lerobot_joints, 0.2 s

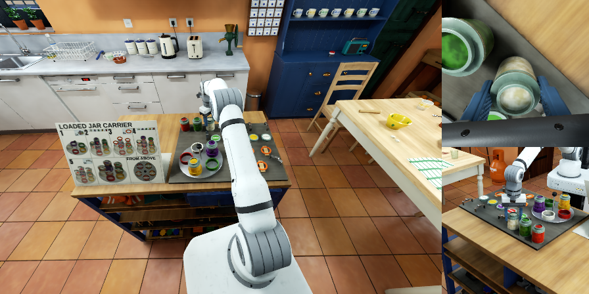R joints 3 58 56 0 66 -35, 773 -38 68, 0 0 -100, 52 -85 0, 55. Torso joints 555. Camera 0 127 686, 65 -20 -73, -29 -96 0
{"j1.pos": 3.1, "j2.pos": 57.9, "j3.pos": 55.8, "j4.pos": 0.0, "j5.pos": 66.1, "j6.pos": -34.6, "grip.pos": 50, "t1.pos": 555.0}

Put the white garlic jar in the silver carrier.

{"j1.pos": 3.0, "j2.pos": 56.8, "j3.pos": 56.0, "j4.pos": 0.0, "j5.pos": 66.9, "j6.pos": -34.5, "grip.pos": 43, "t1.pos": 555.1}
